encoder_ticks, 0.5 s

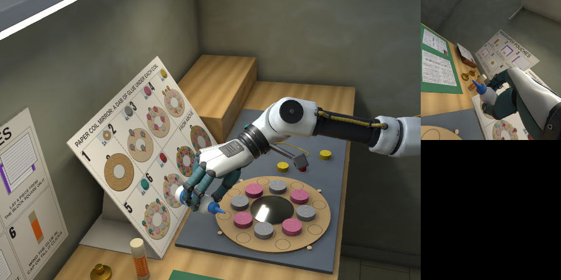R joints 12 13 93 56 -48 -55, 575 -194 115, 50 20 -84, 63 58 52, 29, tips 15 23 124, 23 66 125, 6 67 125, -10 42 56, -22 42 51. Torso joints 435. Base. Camera 465 486 684, 10 -84 -53, -99 -8 -7
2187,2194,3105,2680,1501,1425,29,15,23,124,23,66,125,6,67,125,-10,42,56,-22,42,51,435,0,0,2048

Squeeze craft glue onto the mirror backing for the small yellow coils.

2170,2189,3135,2633,1496,1201,14,16,43,118,22,56,123,6,58,122,-10,42,56,-21,41,52,435,0,0,2048
